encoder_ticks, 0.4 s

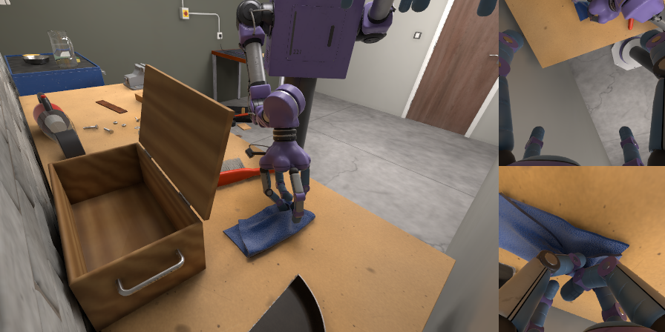R joints 26 -9 91 35 -118 -59, 700 -175 27, 37 7 -93, -17 98 1, 4, tips 0 -6 177, -23 0 138, 0 18 181, -68 0 179. L joints 116 -20 2 79 -158 156, 685 -7 500, 0 0 -100, -44 -90 0, 195, tips 0 110 179, 110 0 179, 0 -110 179, -110 0 179. Camera 1196 -324 478, -84 7 -54, 5 100 5
2349,1945,3080,2443,710,1375,4,0,-6,177,-23,0,138,0,18,181,-68,0,179,3366,1819,2074,2943,247,3818,195,0,110,179,110,0,179,0,-110,179,-110,0,179

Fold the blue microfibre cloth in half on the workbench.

2351,1947,3084,2455,701,1370,0,0,-3,175,-23,0,137,0,3,174,-67,0,179,3366,1819,2074,2943,247,3819,195,0,110,179,110,0,179,0,-110,179,-110,0,179
